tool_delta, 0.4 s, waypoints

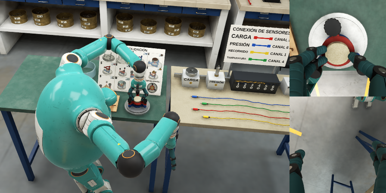R 145 1099 838, 0 100 0, -42 0 91, 126, tips 0 -75 146, 12 74 147, -12 74 147. L 6 1185 1325, -2 100 -1, 99 2 -15, 40, tips 0 29 145, 12 -28 147, -12 -28 146. Base. Camera 1260, 3 66 75, 100 -4 0

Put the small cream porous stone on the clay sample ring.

Ri500500500m500500500 L500500500500500500475t500491499i500508499m500506499 B500500500
